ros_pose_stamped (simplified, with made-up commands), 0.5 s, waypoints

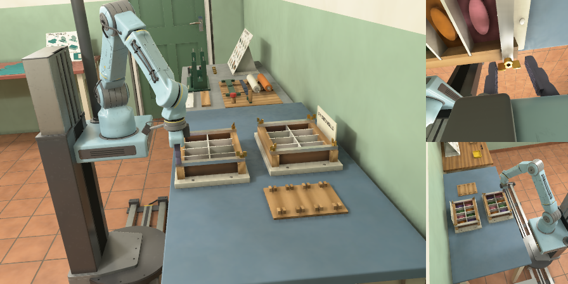R 327 -434 93, -1 0 -100, 7 -100 0, 44. Base. Camera 404 -1569 603, 3 92 -39, 100 -6 -7
pose: {position: {x: 0.3268, y: -0.4341, z: 0.0925}, orientation: {x: -0.999, y: -0.033, z: 0.003, w: 0.000}}
gripper: {position: 0.0438}
base: {forward: 0.0000, left: 0.0000, turn_left: 0.000}

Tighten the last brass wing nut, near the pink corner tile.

pose: {position: {x: 0.3160, y: -0.4357, z: 0.0972}, orientation: {x: -0.999, y: -0.033, z: 0.002, w: -0.001}}
base: {forward: 0.0000, left: -0.0002, turn_left: 0.000}
